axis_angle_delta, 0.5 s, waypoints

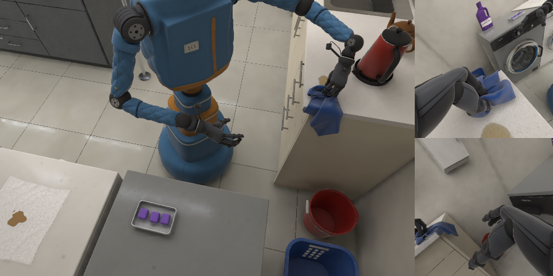R 438 -34 898, 8 94 -34, 100 -9 0, 89, tips 17 -6 124, 28 99 125, 6 100 124, -17 100 121. L 516 424 945, -11 -12 -99, -71 71 -1, 4, tips 16 -31 125, 24 -51 125, 6 -51 125, -13 -48 121. Camera 939 -480 1888, -45 28 -85, 54 84 -1

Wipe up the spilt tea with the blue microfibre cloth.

right position: 0.0 0.0 0.0; rotation: -0.82 -0.57 0.05 0.2; gripper: 8.9; thumb: 0.0 0.0 0.0; index: 0.0 -0.1 0.0; middle: 0.0 0.0 0.0; ring: 0.0 0.0 0.0
left position: -5.9 5.8 -0.5; rotation: 0.45 0.89 -0.01 0.5; gripper: 0.0; thumb: 0.3 -2.6 -0.9; index: -0.1 1.3 -0.5; middle: 0.0 0.6 -0.3; ring: 0.0 0.0 0.0
